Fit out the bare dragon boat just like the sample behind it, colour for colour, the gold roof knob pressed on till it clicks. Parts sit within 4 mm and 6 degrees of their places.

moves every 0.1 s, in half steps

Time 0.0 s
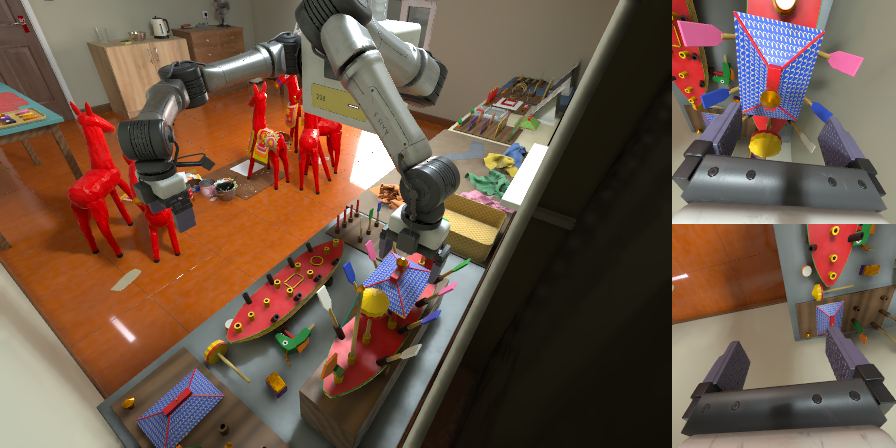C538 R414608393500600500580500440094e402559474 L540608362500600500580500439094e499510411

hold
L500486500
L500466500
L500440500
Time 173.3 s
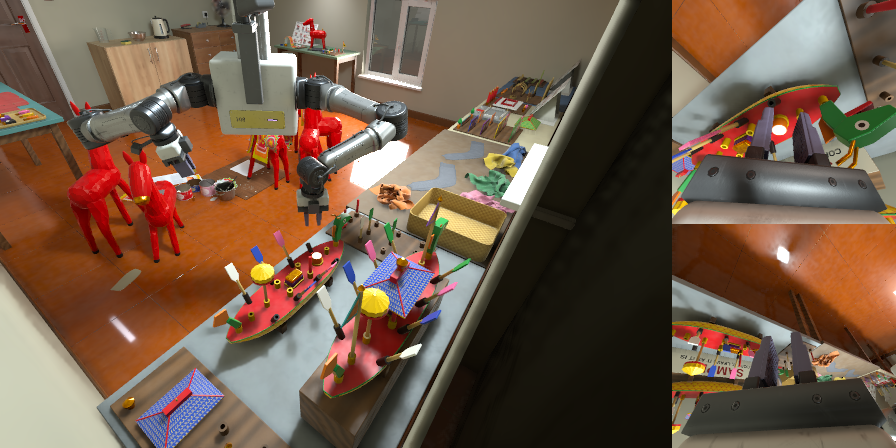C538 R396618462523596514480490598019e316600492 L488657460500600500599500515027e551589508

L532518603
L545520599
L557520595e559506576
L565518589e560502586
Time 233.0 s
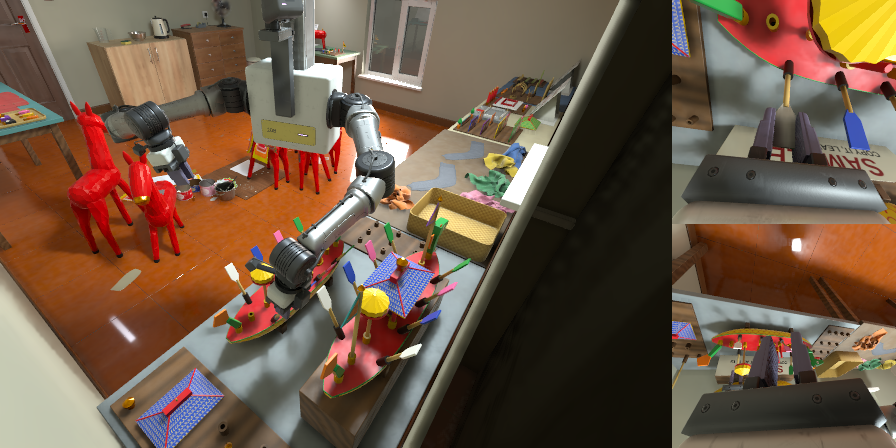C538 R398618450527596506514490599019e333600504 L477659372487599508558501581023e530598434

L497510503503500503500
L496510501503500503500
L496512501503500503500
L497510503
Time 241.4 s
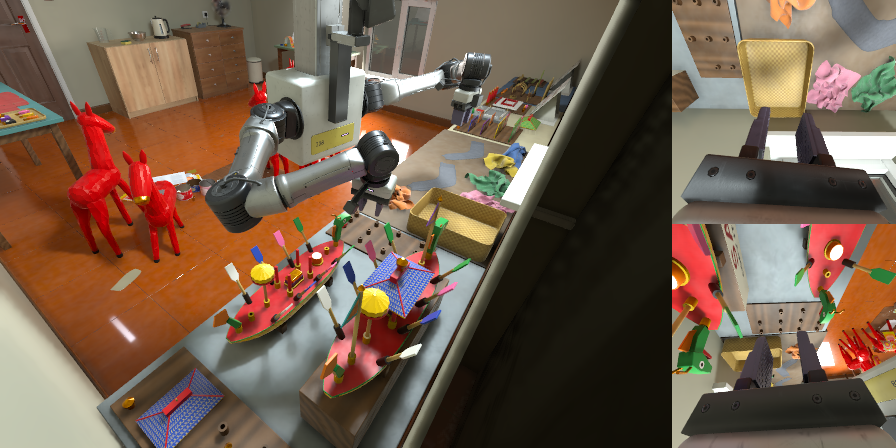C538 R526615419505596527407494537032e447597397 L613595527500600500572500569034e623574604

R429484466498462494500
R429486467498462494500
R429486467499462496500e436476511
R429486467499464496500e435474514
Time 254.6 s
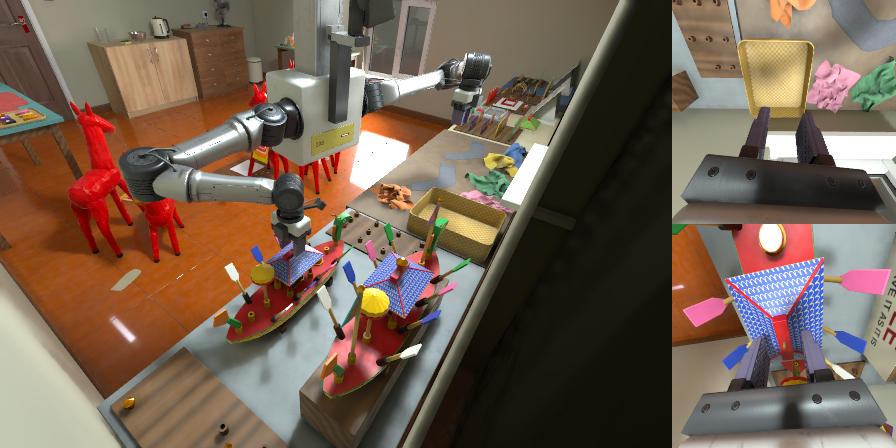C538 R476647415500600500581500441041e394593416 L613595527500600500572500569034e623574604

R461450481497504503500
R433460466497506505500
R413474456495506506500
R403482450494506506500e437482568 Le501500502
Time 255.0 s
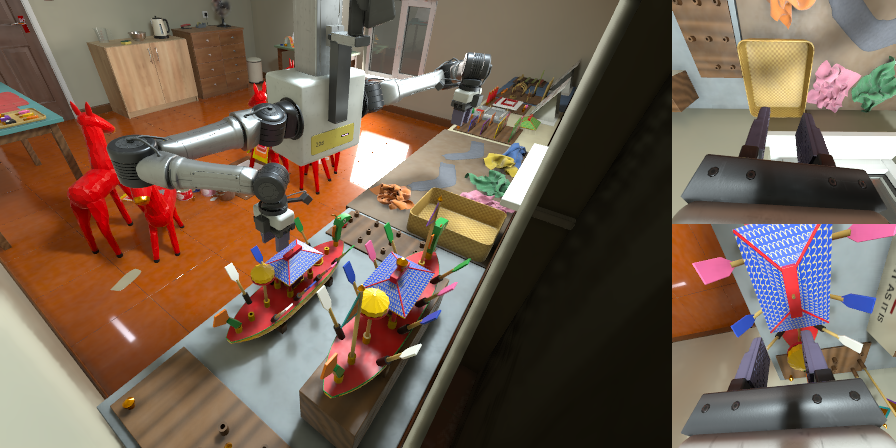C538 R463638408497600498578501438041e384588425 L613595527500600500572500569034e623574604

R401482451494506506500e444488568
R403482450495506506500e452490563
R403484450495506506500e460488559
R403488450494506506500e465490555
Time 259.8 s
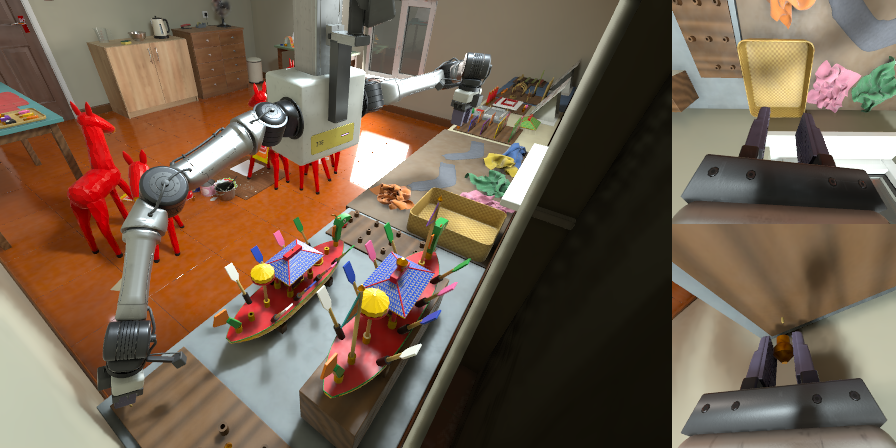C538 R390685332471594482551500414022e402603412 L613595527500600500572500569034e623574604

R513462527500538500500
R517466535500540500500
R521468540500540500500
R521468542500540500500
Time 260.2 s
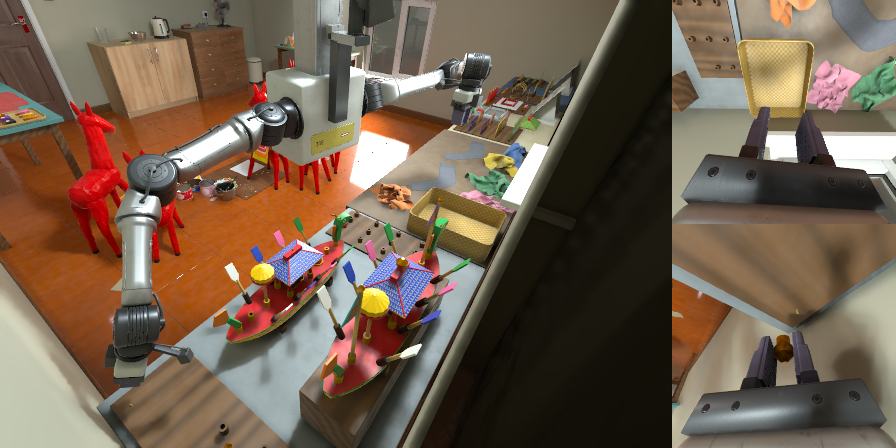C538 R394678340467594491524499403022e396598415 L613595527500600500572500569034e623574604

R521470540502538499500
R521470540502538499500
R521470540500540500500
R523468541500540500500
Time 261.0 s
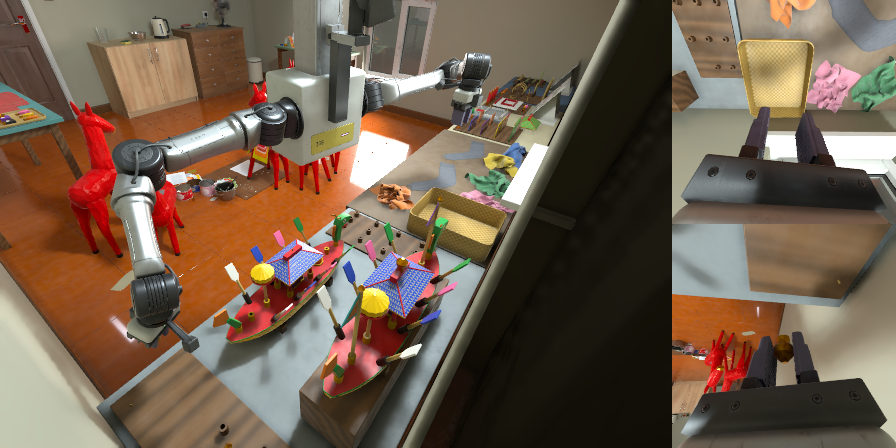C538 R403664357467594511467499406022e388592422 L613595527500600500572500569034e623574604

R521470542502538499500
R523470541502540499500
R523468539500540500500e484496517
R523468539500540500500e483500518
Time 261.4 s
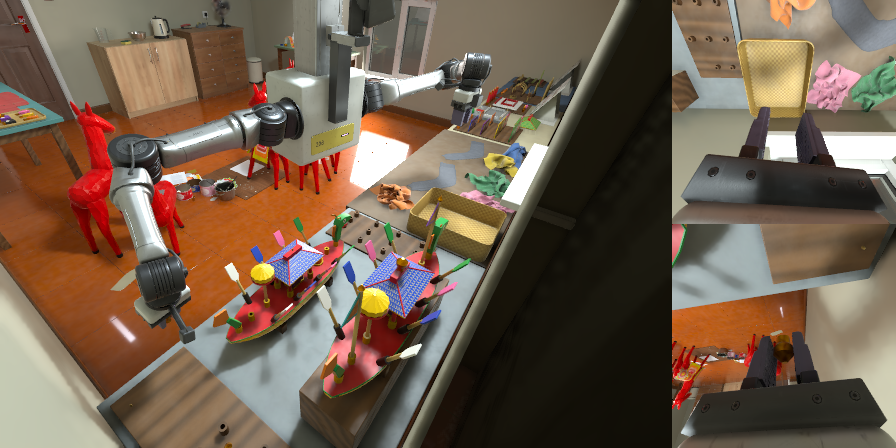C538 R408658366472594519441499419022e384590425 L613596527500600501572500569034e623574604

R523468539502540499500e483500518 Le501504497
R523470539502538499500
R523470539500538500500
R523472541500540500500
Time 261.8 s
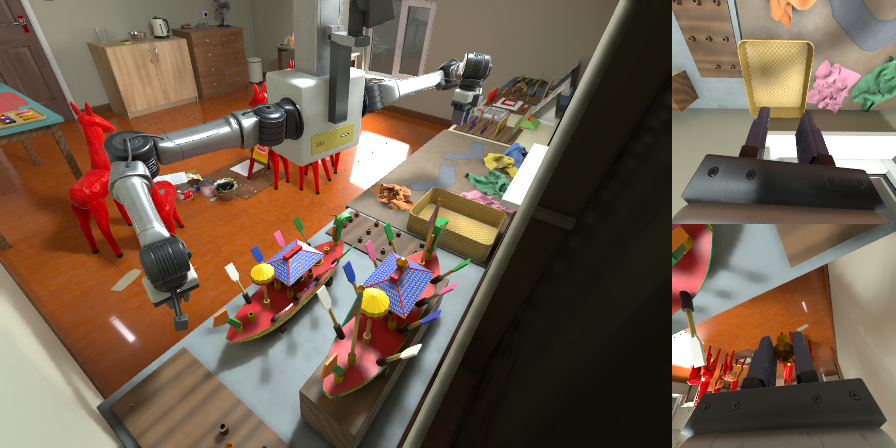C538 R413651374479594527421499439022e381590429 L613595527500600500572500569034e623574604

R525470540502540499500
R526470538502538499500
R530472537500538500500
R534476536500540500500
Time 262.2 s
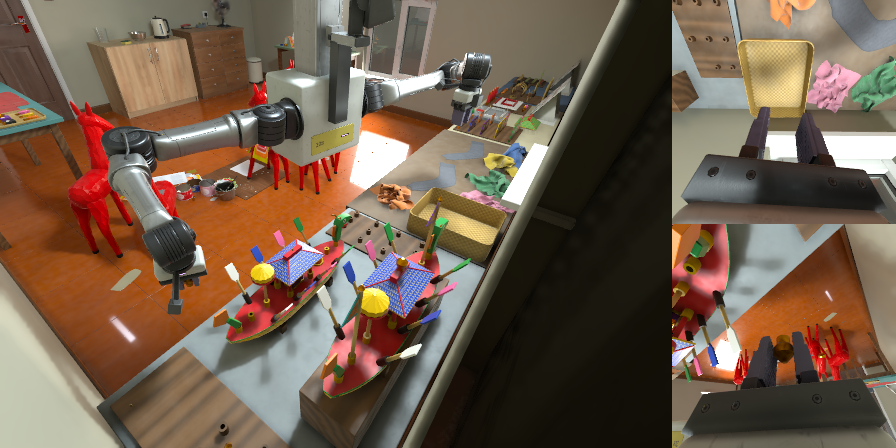C538 R419645383487594532407499464022e378589433 L613595527500600500572500569034e623574604

R536478535500540500500e488504514
R538480534499540498500
R540482534501540497500
R544486533502538499500
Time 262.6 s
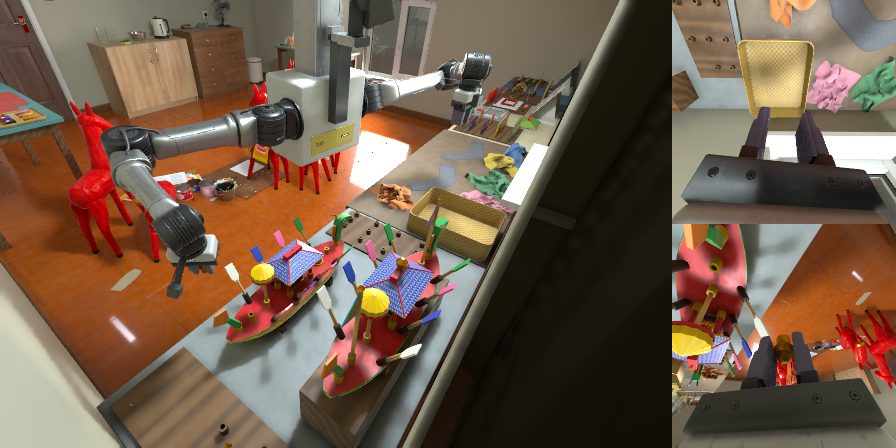C538 R427641390498594534400500493022e375589436 L613595527500600501572500569034e623574604

R545488530500538500500
R546490528500540500500
R548492525500540500500
R548494525500540500500
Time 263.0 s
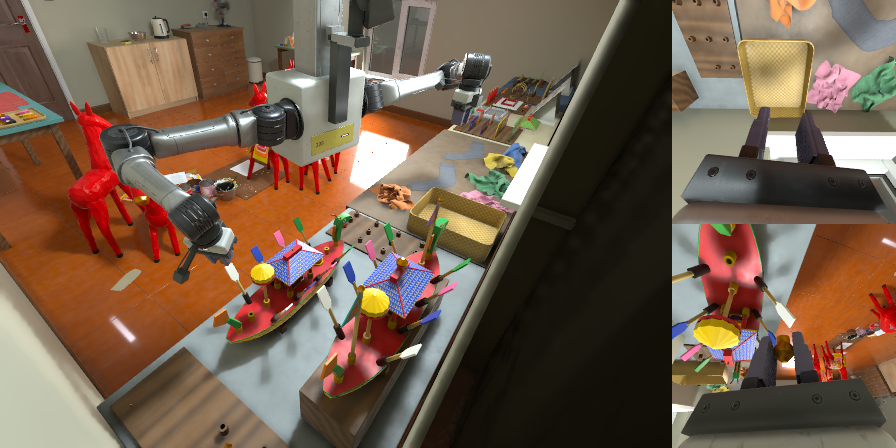C538 R437639396507594533402499522022e375588437 L613595527500600501572500569034e623574604

R549496524500540500500
R549496524501538497500e499506498
R549496523501538497500e501508497
R549496523500540500500
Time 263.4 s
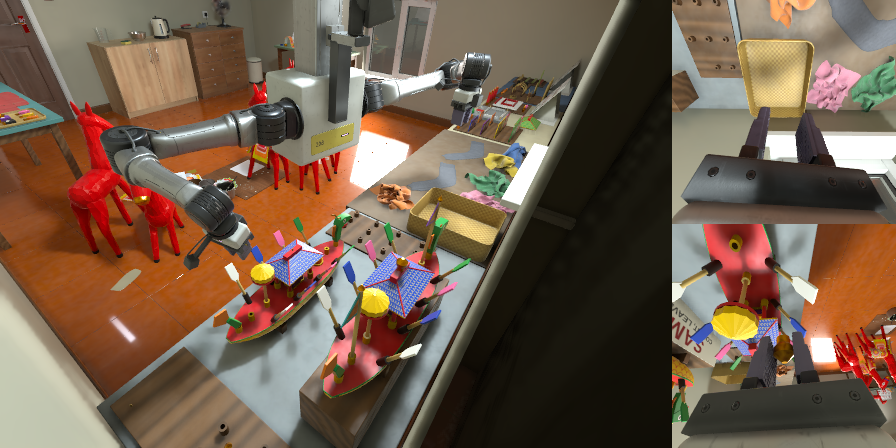C538 R447638401517594530413500549022e375589437 L613595527500600501572500569034e623574604

R549496523500540500500
R551496522500538500500
R551496522500538500500
R549496523499540498500
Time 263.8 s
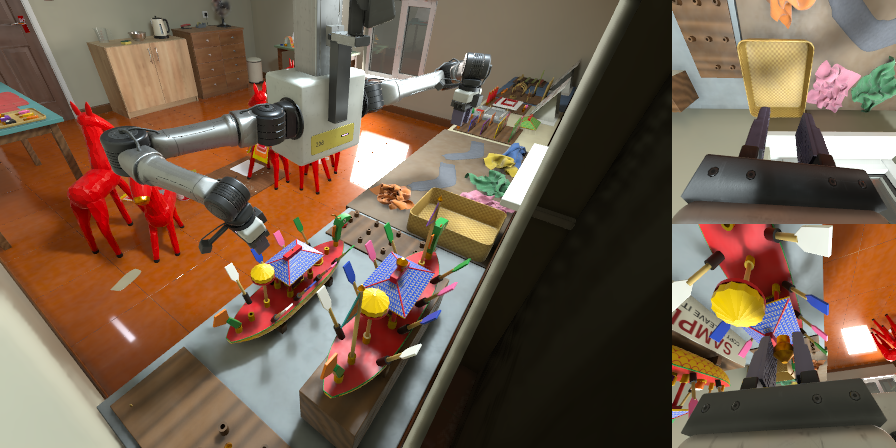C538 R458637406524594524430500572022e376589435 L613595527500600501572500569034e623574604

R544496520499538498500
R527498513500524500500
R512498505
hold
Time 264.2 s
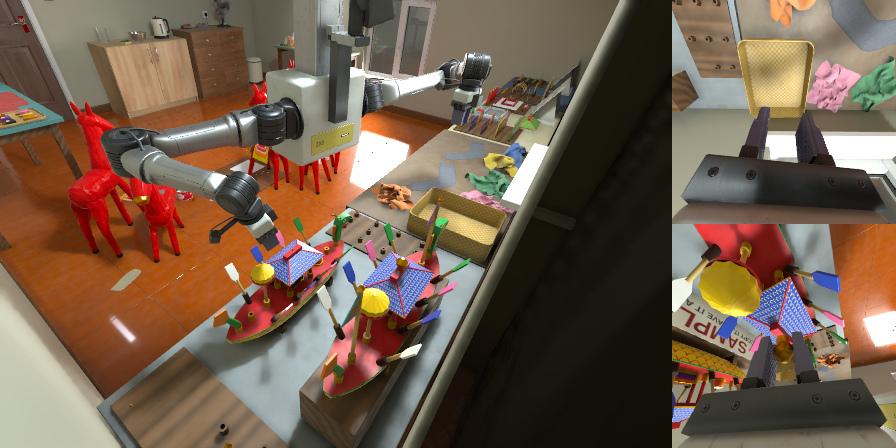C538 R463637408527594520441500581022e377589434 L613595527500600501572500569034e623574604

hold
R518500509500516500500
R539498517500532500500
R549496523500538500500
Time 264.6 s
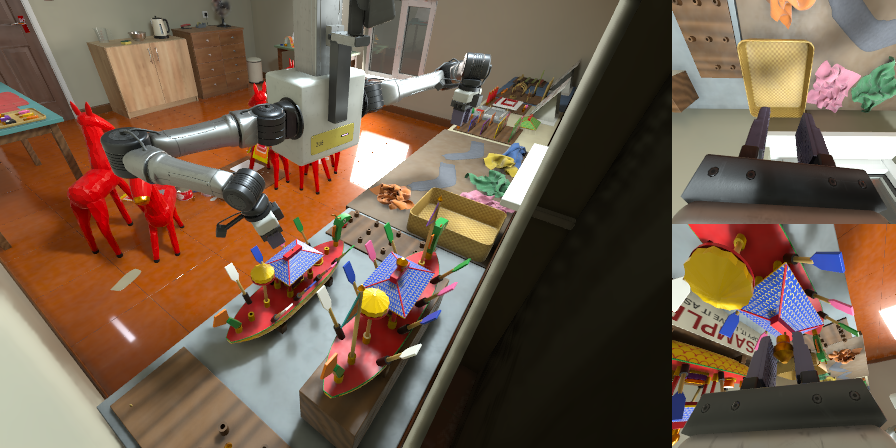C538 R468637411530594516454500589022e377589433 L613595527500600501572500569034e623574604

R549496523500538500500
R543502518499536498500
R534510515499532498500
R522518510500526500500
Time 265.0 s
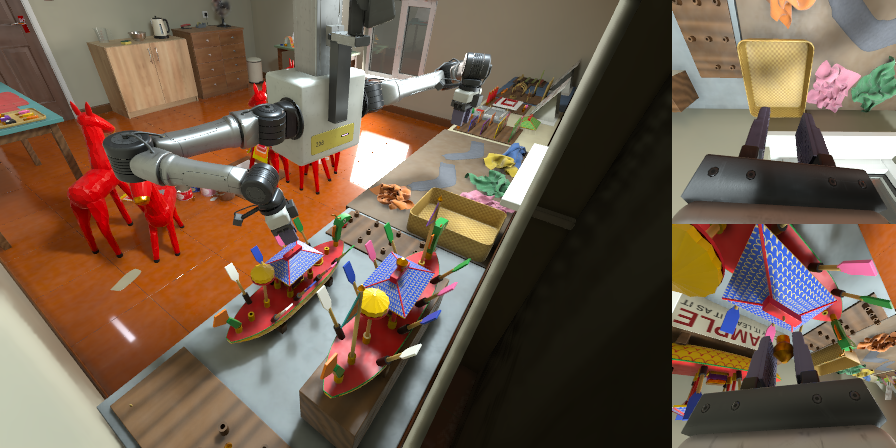C538 R476638414533594507478500597022e381589429 L613595527500600501572500569034e623574604

R510524505500520500500
R503524501500512500500
R500522500
R500516500
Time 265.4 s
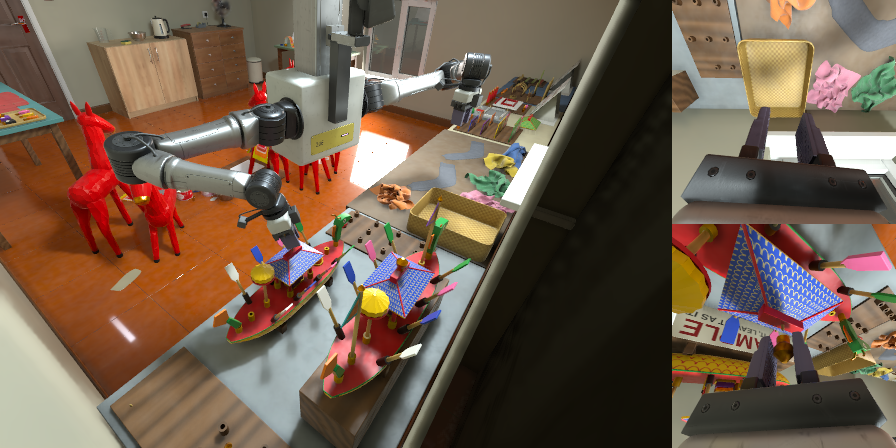C538 R477643415534594505485500599022e382589428 L613595527500600501572500569034e623574604

R500510500
hold
hold
R500500500
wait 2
R500502500
R498504501
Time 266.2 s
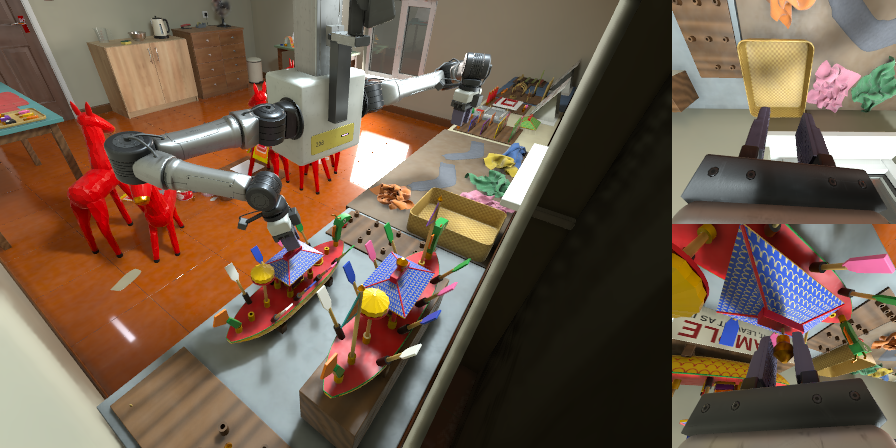C538 R477643415533594505485500599022e382589428 L613595527500600500572500569034e623574604

R498506501
R498506501
R500506500
R500508500
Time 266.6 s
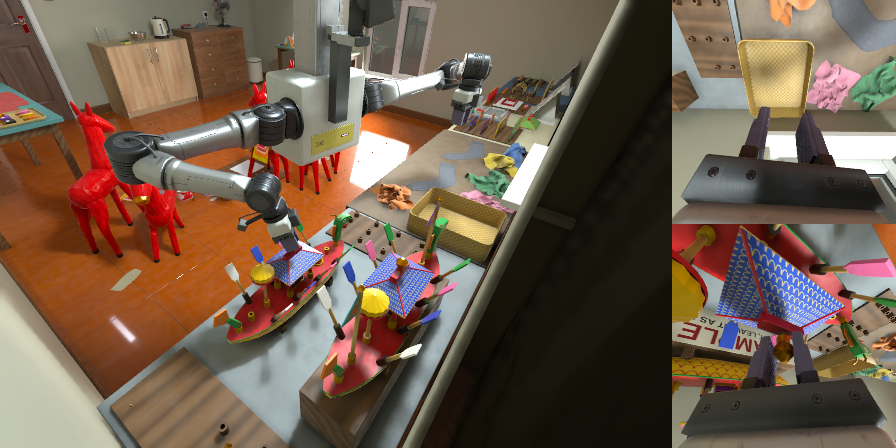C538 R477645415534594505485500599022e382589428 L613595527500600500572500569034e623574604

R500510500501500502500
R500510500
R500508500
hold
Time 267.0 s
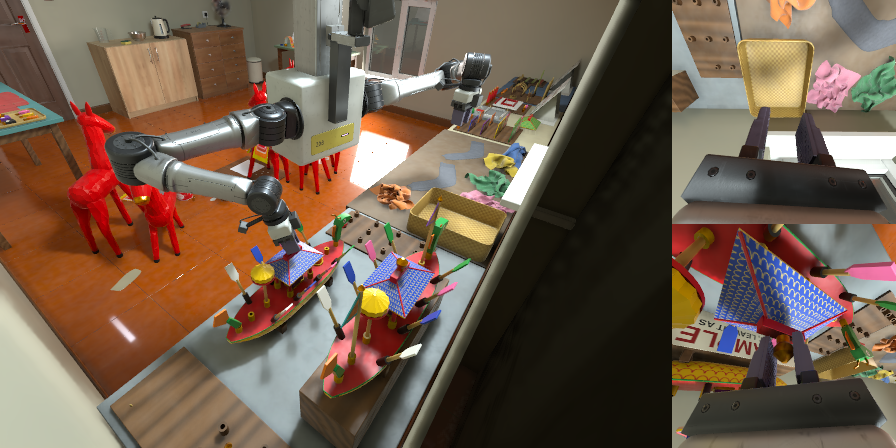C538 R477647415533594505485500599022e382590427 L613595527500600500572500569034e623574604

hold
hold
R500502500
R500504500
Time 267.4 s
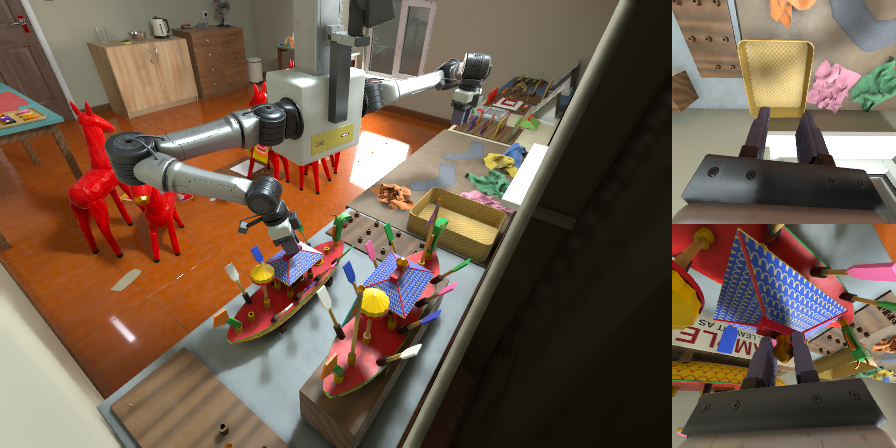C538 R477647415533594505485500599022e382589427 L613595527500600500572500569034e623574604

R500500500
R498494501
R500492500
R500494500
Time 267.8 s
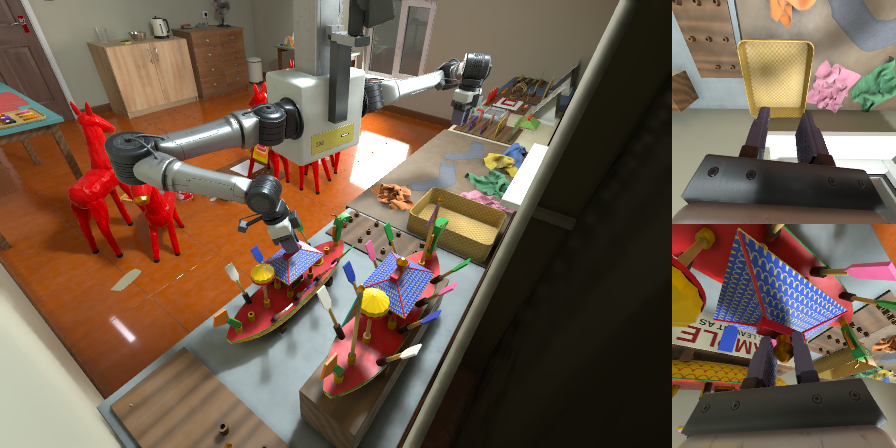C538 R477646415533594505485500599022e382589427 L613596527500600501572500569034e623574604

hold
hold
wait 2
R502502499
R504504499
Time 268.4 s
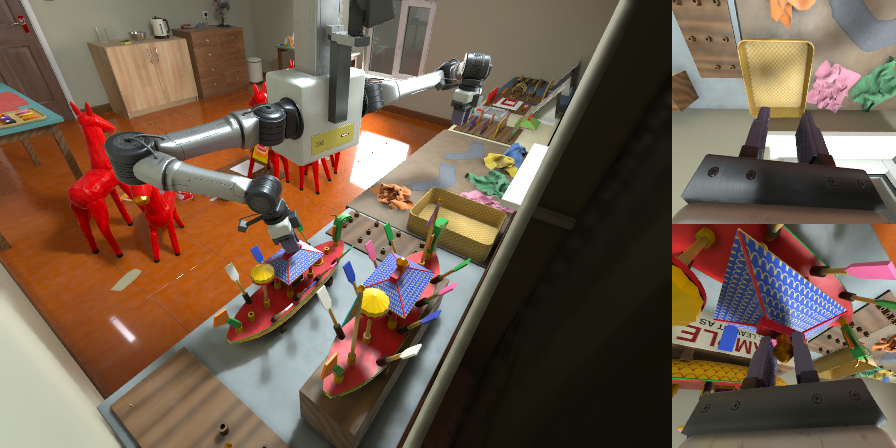C538 R477646415533594505485500599022e382589427 L613595527500600500572500569034e623574604

R502506499
R500506500
R500504500
hold
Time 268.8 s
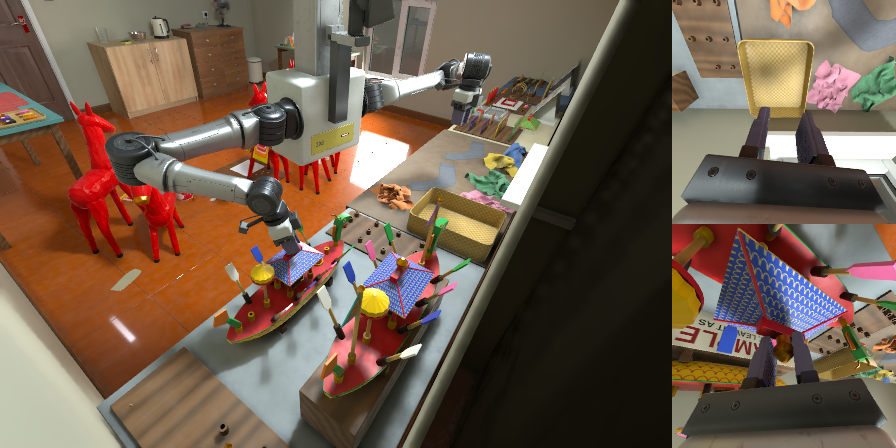C538 R477647415533594505485500599022e383590427 L613595527500600500572500569034e623574604

hold
R500502500500500500515
R500502500500500500511
hold
hold
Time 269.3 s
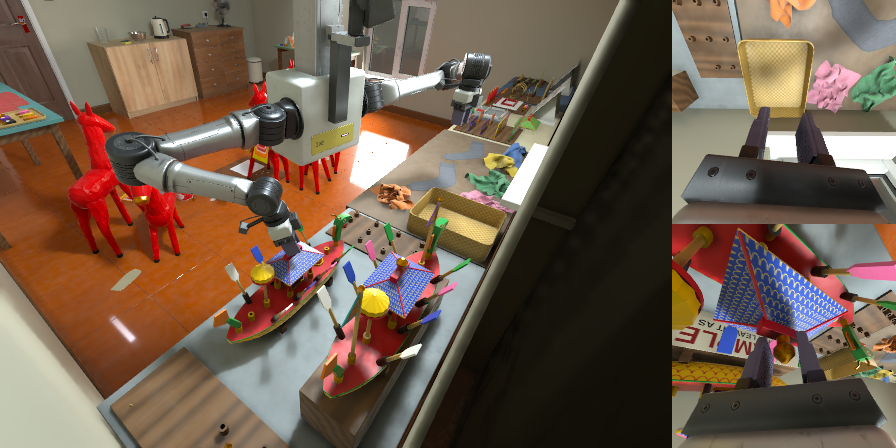C538 R477647415533594505485500599033e383590427 L613596527500600501572500569034e623574604

hold
hold
R498494501
R496486499
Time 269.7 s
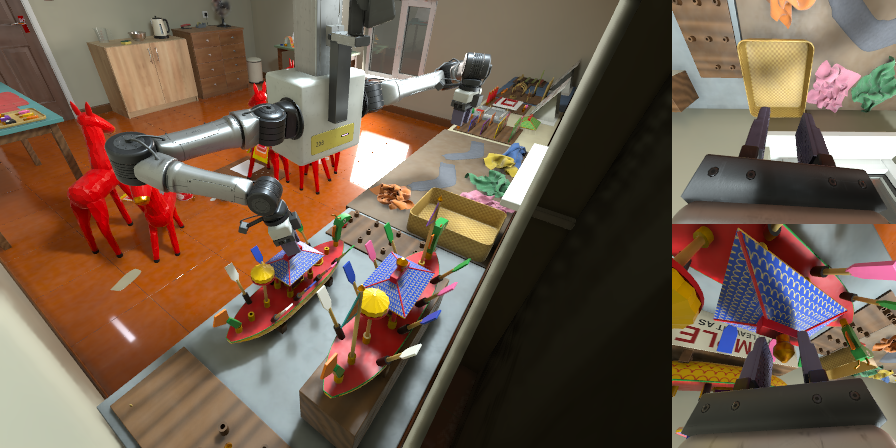C538 R477646415533594505485500599033e383590427 L613595527500600500572500569034e623574604

R491476499
R487468498
R479460494498494501500e483502520
R466454485497482503500e478502524
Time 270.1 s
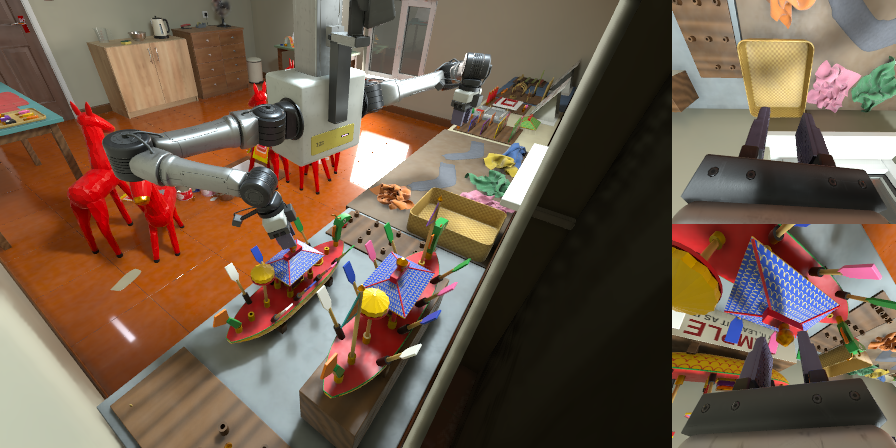C538 R473639414532594505482501598033e380589430 L613596527500600500572500569034e623574604

R449458470495472504500e476500530
R433474452495466504500e475498535
R423490442495464506500
R421494441495464506500
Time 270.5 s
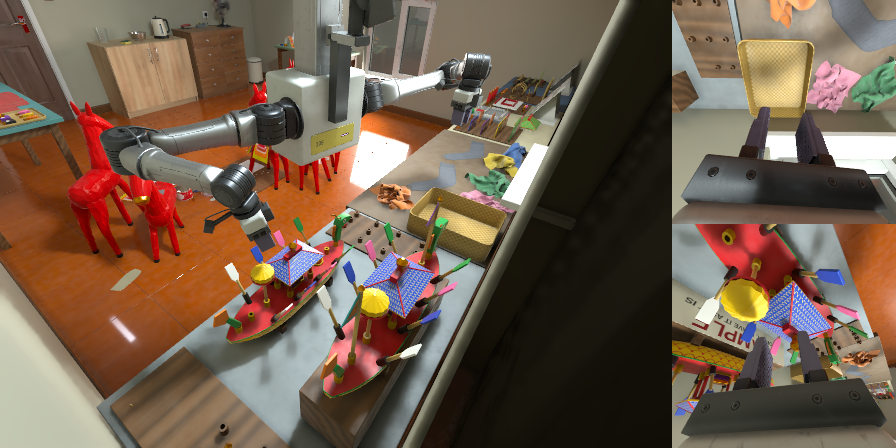C538 R459634403528596509458503591033e375589437 L613596527500600500572500569034e623574604

R423494440493462504500
R422492438493462504500
R420492439494464506500e495504506
R420494439494464506500
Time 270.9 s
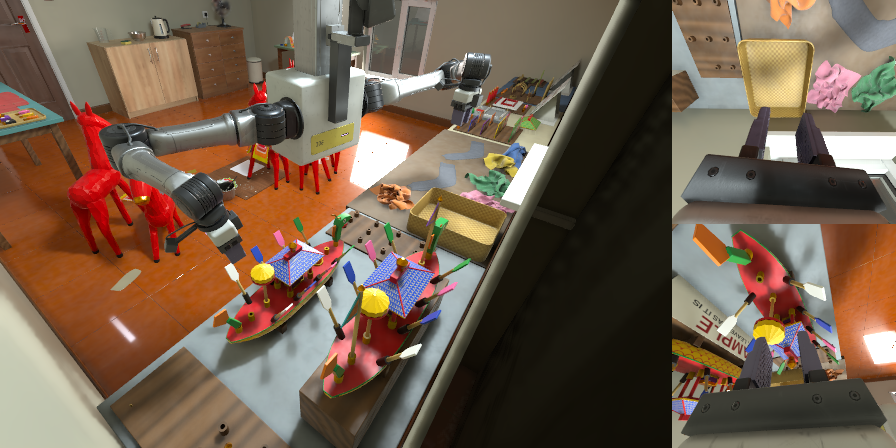C538 R442632390522597512435505576033e372589440 L613595527500600500572500569034e623574604

R423494440494462506500
R420492439494462506500
R420492439494464506500
R422492438493464504500
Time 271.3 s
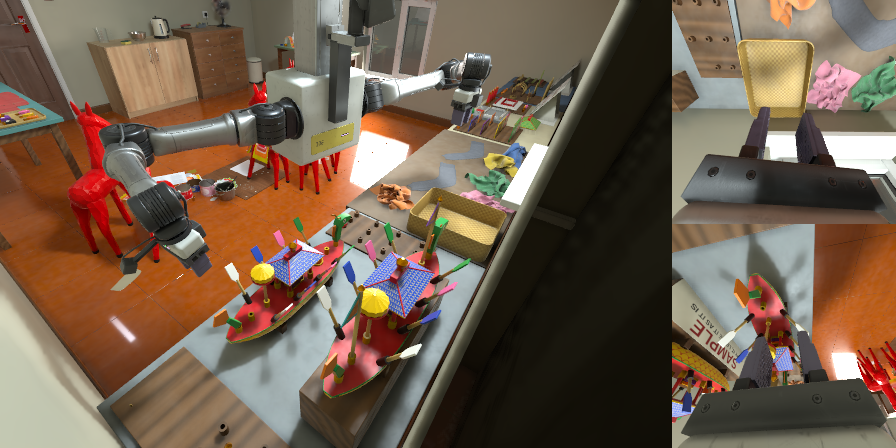C538 R426631377515598513417506555033e373588440 L613595527500600500572500569034e623574604

R422494438494462506500e511506480
R422494436494462506500
R427494441494466506500
R436494449494470506500
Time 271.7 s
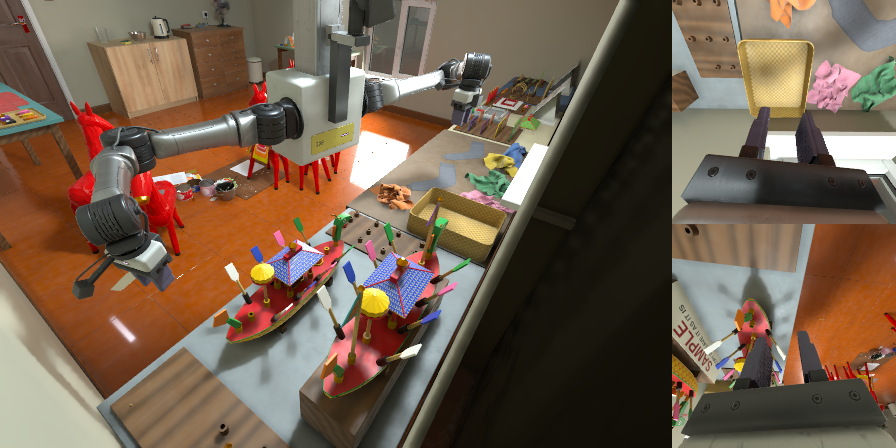C538 R410629365509599512405505532033e375589436 L613595527500600500572500569034e623574604

R450496459495476504500
R463496469495482504500
R477498480497488503500
hold
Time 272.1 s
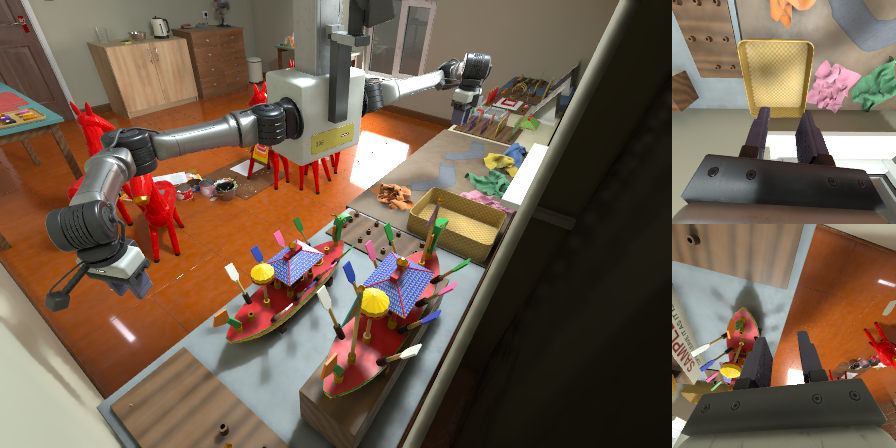C538 R403628359506599511402504520033e378588433 L613595527500600500572500569034e623574604

hold
hold
B503500501
B513502506
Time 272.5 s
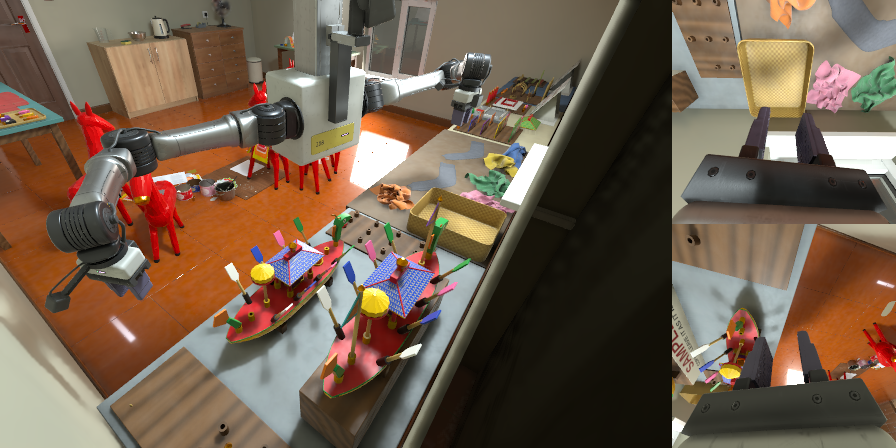C538 R403628359506599511402504520033e378588432 L613596527500600501572500570034e624574603

B527505514
B541507521
B552508525
B559508528
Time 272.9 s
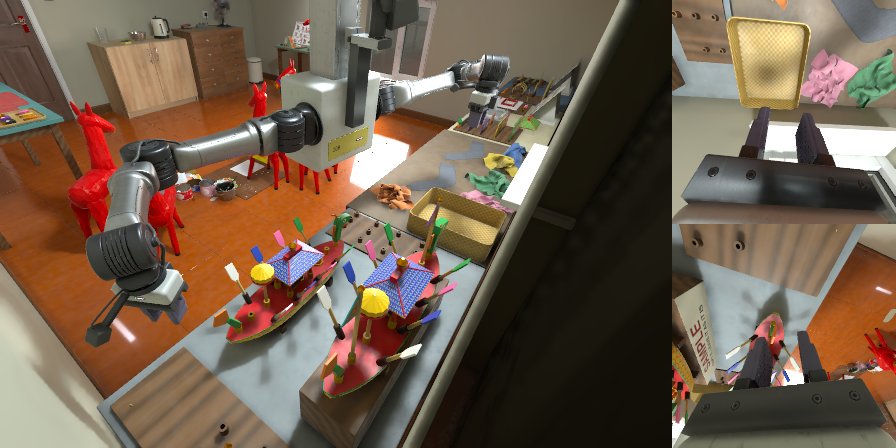C538 R426629345505599511401504515033e397588417 L626596524500600500568500573034e632574602

B561507530
B560506530
B556504527
B547502523
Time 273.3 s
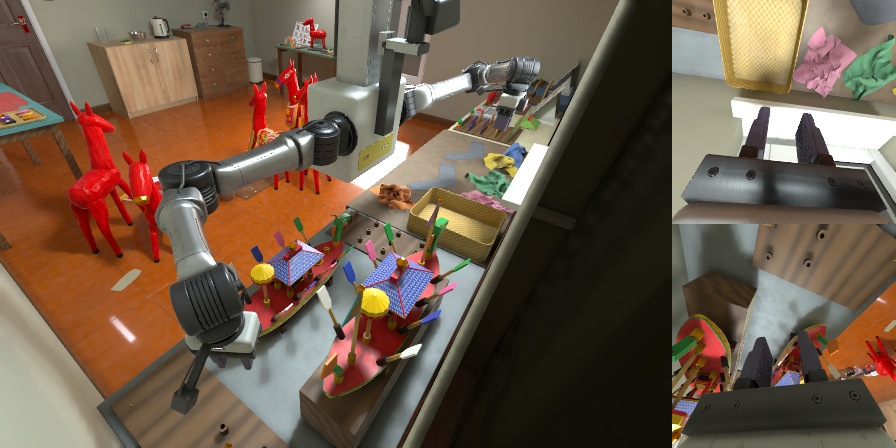C538 R467628322504599511400504505033e427588394 L649595519500600500561500579034e646574597

B535501518
B518501511
hold
hold
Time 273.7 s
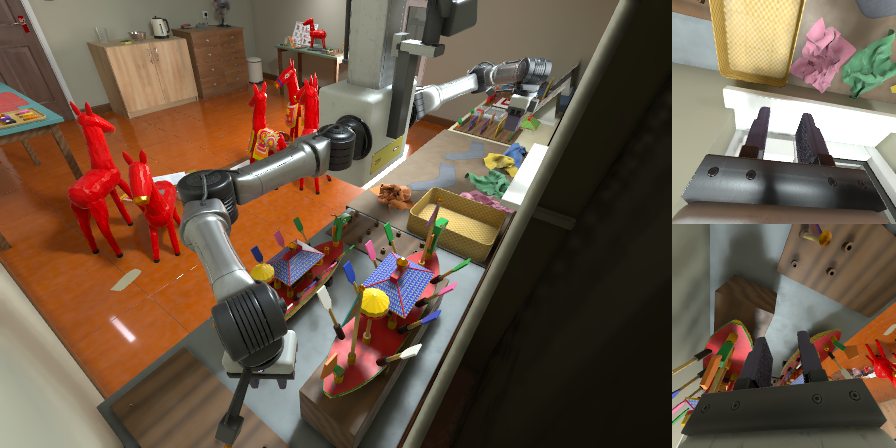C538 R477629317504599512400504503033e440588384 L654595519500600501559500581034e651574596

hold
hold
hold
hold
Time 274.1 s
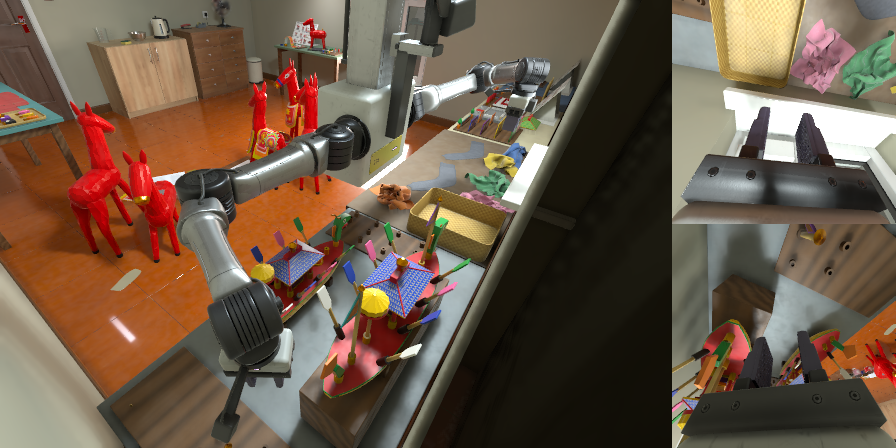C538 R477628317504599511400504503033e439588385 L654595519500600500559500581034e651574596

hold
hold
hold
hold
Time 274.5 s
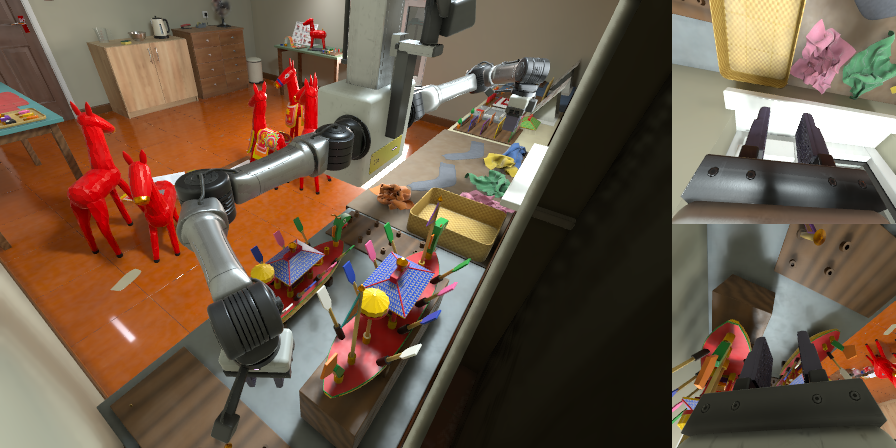C538 R477628317504599511400504503033e439588385 L654595519500600500559500581034e651574596

R494502494498494501495
R485502486498486501500
R478504477497480503500
R474506470495476504500
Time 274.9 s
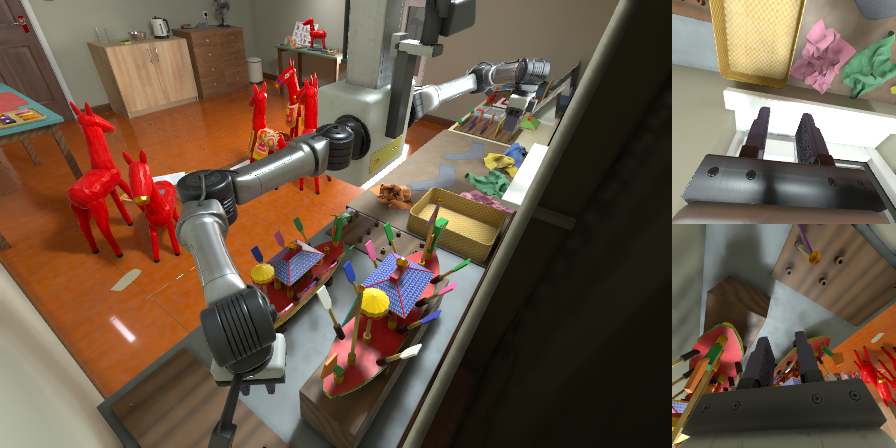C538 R474629313501600510400502492028e440588384 L654595519500600500559500581034e651574596

R470508465494470502500
R465508463494466502500
R465506463495466504500
R465506463493466504500
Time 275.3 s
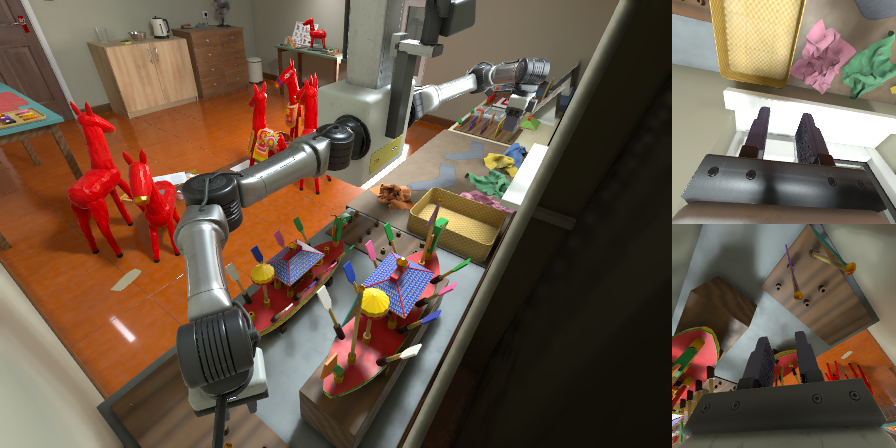C538 R466631305498600506405500468028e443588381 L654595519500600500559500581034e651574596

R465508463493466504500
R465508461493468504500
R465508461493468504500
R467508460493466504500
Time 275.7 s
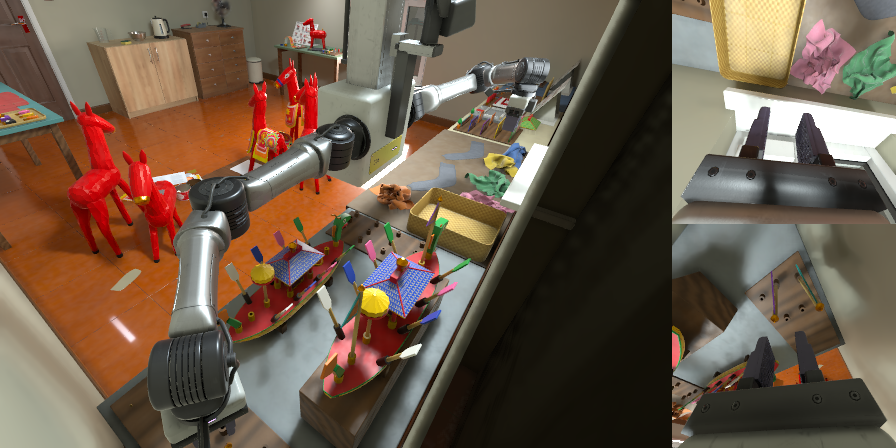C538 R459632297495600500416496446028e448589378 L654595519500600500559500581034e651574596

R465508463495466504500
R468508464494466502500
R471514467492468502500
R477520474493472504500
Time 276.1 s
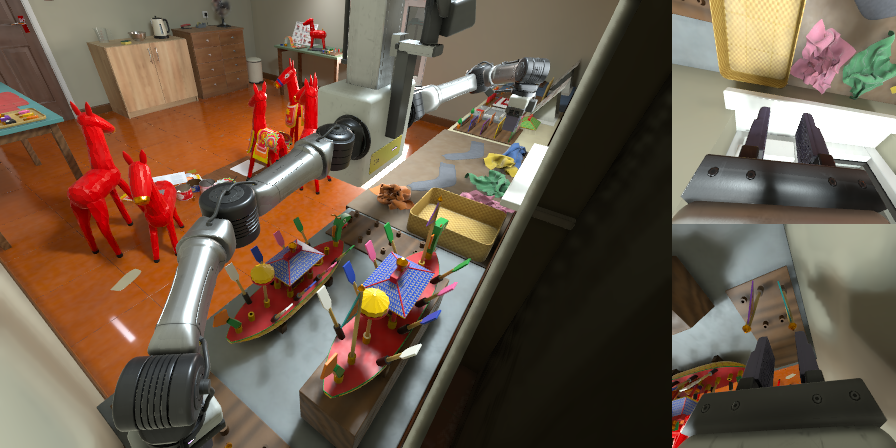C538 R453635290493600494432491428028e453590374 L654595519500600500559500581034e651574596

R486522483495478504500
R493524490496482501500
R494528494498490501500
R497532497
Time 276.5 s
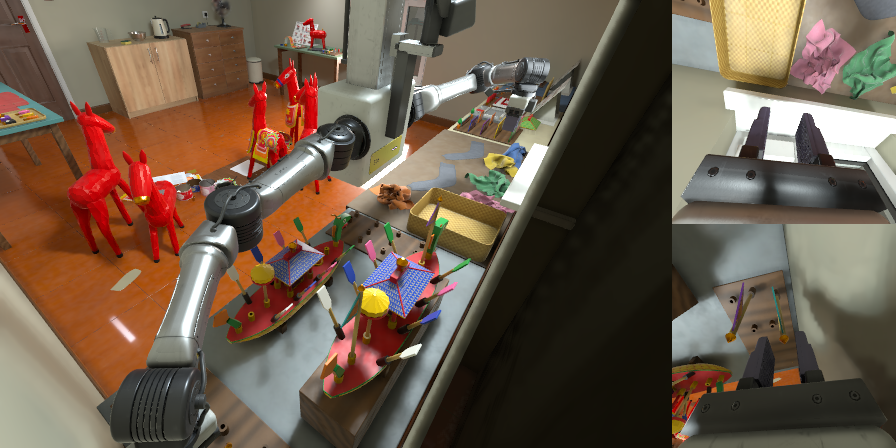C538 R451641287493599492440489421028e456591373 L654595519500600500559500581034e651574596

R499526498
R499518498
R499510498
hold
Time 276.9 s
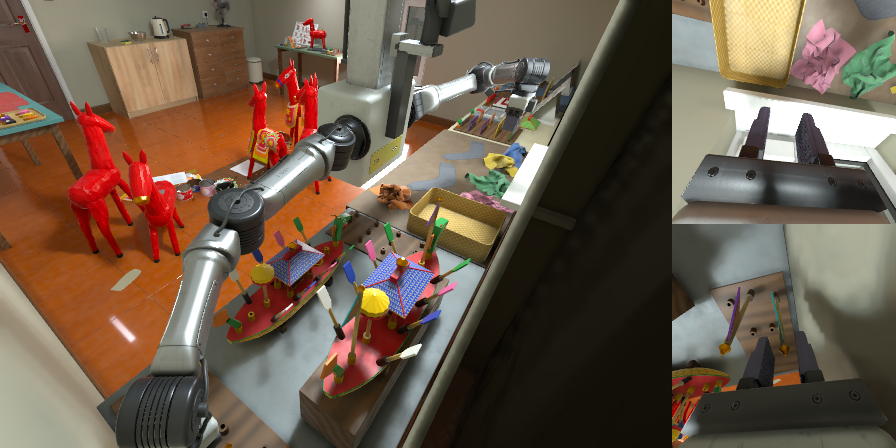C538 R451644287493599492440489421028e457592372 L654595519500600500559500581034e651574596

hold
hold
R500500500500500500471
hold
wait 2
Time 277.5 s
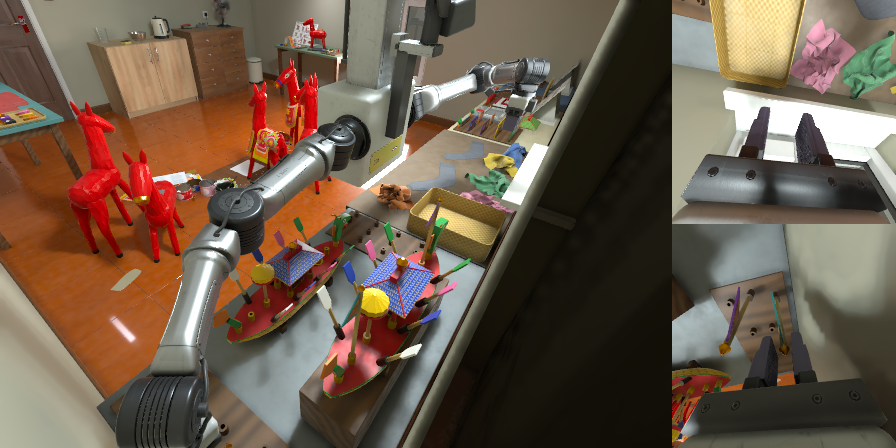C538 R451644287493599492440489421015e457592372 L654595519500600500559500581034e651574596

hold
hold
R500488500
R500468500
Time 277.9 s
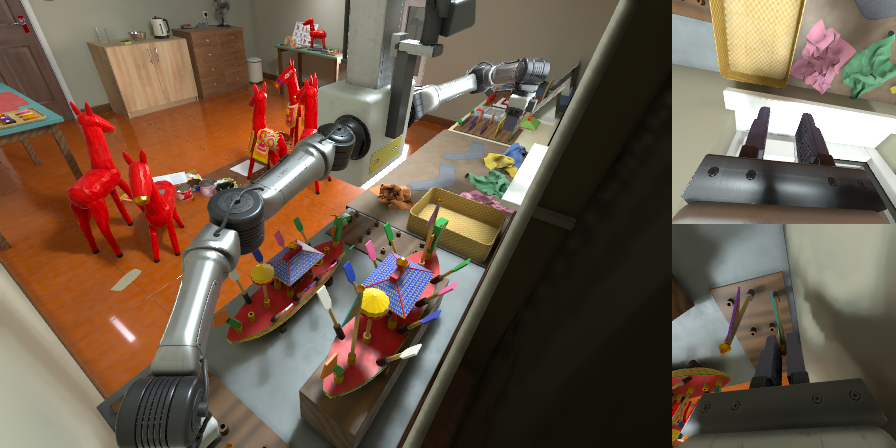C538 R451644287493599492440489421010e457592372 L654595519500600500559500581034e651574596

R500444500
R500426500
R500422506500506500500
R502432518500518500500
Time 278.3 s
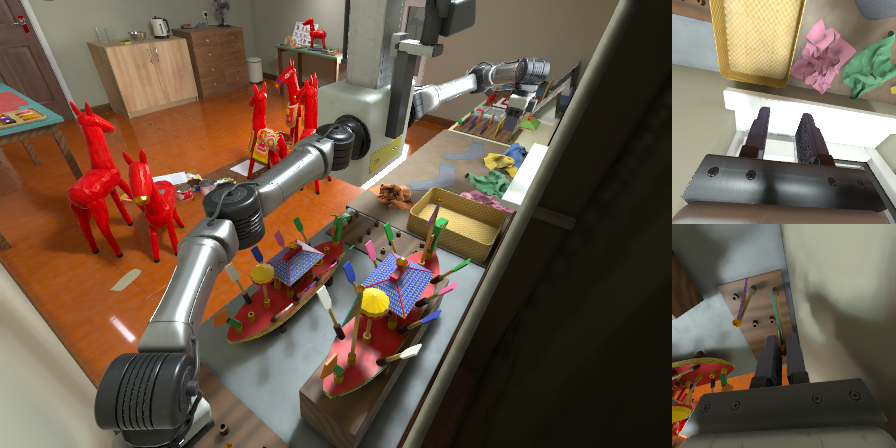C538 R451631287493599492439489421010e455589373 L654595519500600500559500581034e651574596

R500454542500530500500
R500474567500536500500
R498486582500538500500e419504563 Le500500500
R500492588502538499500
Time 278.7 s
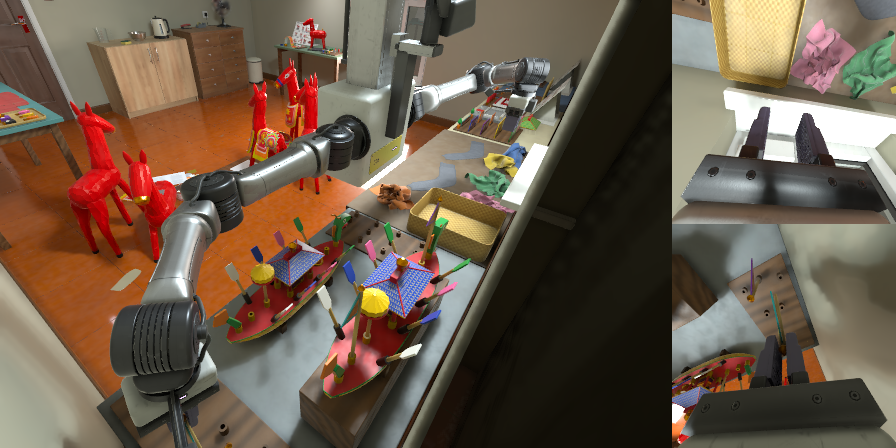C538 R451622298491599492424488436010e441588383 L654595519500600500559500581034e651574596

R504494587501538497500
R502492587502538499500
R502492587502538499500
R502492587502538499500
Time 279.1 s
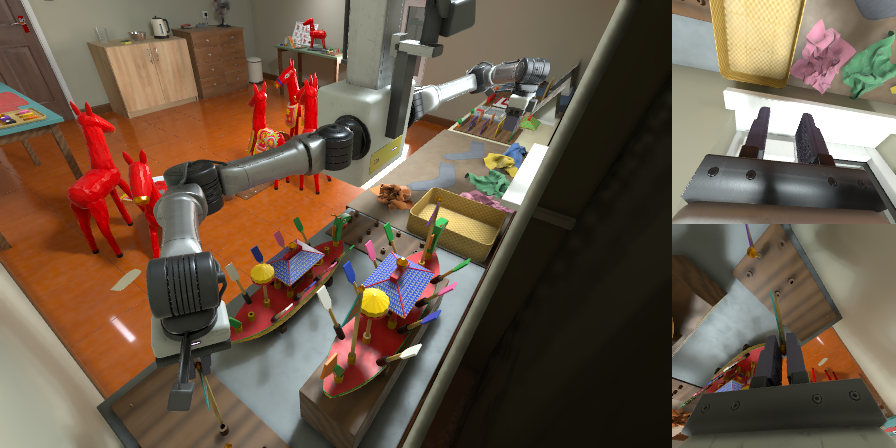C538 R451620318489599495408488463010e429588396 L654595519500600500559500581034e651574596

R502492587502538499500e456482566
R502492587501538497500e459464565
R502492587501538497500e464450568
R502492587500540500500
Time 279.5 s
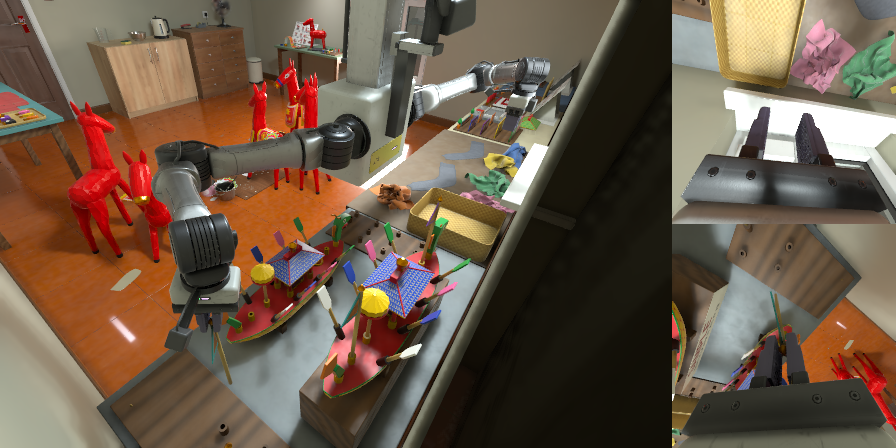C538 R451618334489599498402489486010e420582410 L654595519500600500559500581034e651574596

R502490587500540500500e473468567
R503488585501538497500e476464566
R501492585501538497500e479470567
R502492587502538499500
